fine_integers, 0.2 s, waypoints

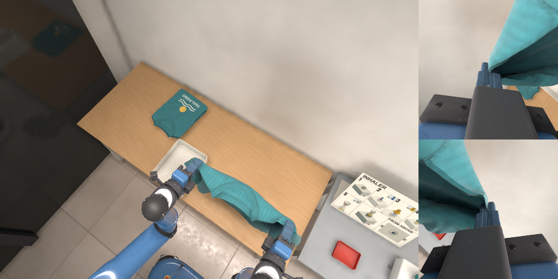R 624 -179 1556, 93 0 -37, 37 0 93, 3. L 626 186 1556, 93 0 -37, -37 0 -93, 3. Base. Camera 416 -18 2388, 34 24 -91, 58 -82 0
62412,-17885,155576,14854,14842,10011,266,62572,18606,155566,-14857,14860,-10069,264,0,0,0

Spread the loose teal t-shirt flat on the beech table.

62129,-17926,155712,14837,14823,10030,0,62290,18577,155708,-14839,14841,-10078,18,-4369,-176,6
